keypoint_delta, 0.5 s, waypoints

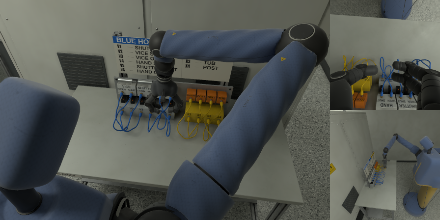R -3 799 798, 0 100 1, -99 -1 13, 32, tips 0 -28 159, 15 27 160, -15 27 160. Base. Camera 1073, 0 71 71, 100 0 0

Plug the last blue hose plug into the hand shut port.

R500499499504500499495500500t500500500i500501500m500500500 B500500500
